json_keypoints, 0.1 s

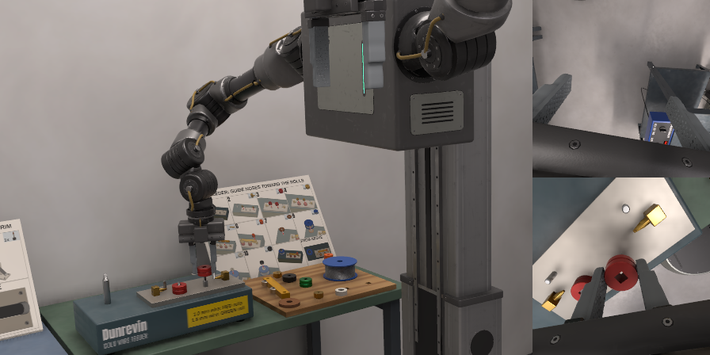R 310 -408 905, 0 0 -100, -93 38 0, 35. L 411 481 1386, 0 0 -100, 0 100 0, 110. Base. Camera 849 1226 1417, -40 -90 -17, -91 41 -5
{"right": {"points": [309.9, -408.0, 1025.0, 335.4, -418.1, 905.0, 284.6, -397.4, 905.0]}, "left": {"points": [410.9, 481.4, 1506.0, 410.8, 546.4, 1386.0, 410.8, 416.4, 1386.0]}, "base": [0.0, 0.0, 0.000]}

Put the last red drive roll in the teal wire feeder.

{"right": {"points": [309.9, -408.0, 1019.9, 319.7, -411.7, 899.9, 300.5, -403.9, 899.9]}, "left": {"points": [410.8, 481.5, 1506.1, 410.7, 546.5, 1386.1, 410.7, 416.5, 1386.1]}, "base": [0.0, -0.1, 0.000]}
